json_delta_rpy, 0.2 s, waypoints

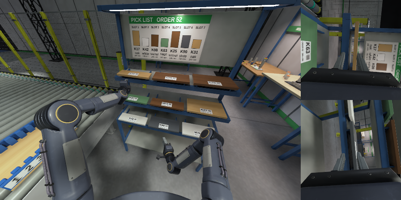R 530 -114 45, 97 18 -17, 18 -6 98, 34. L 771 189 462, 99 4 -9, 9 -5 99, 34. Base. Head 0 37. Camera 61 0 836, 80 0 -61, 0 -100 0

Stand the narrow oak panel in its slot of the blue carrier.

{"right": {"position": {"x": 60.0, "y": 15.1, "z": -10.0}, "rotation": {"roll": -2.6, "pitch": -7.1, "yaw": 0.8}}, "left": {"position": {"x": 48.0, "y": -5.9, "z": 10.0}, "rotation": {"roll": -2.8, "pitch": -5.1, "yaw": 7.2}}, "base": {"forward": 0.3, "left": 0.5, "turn_left": -0.1}}
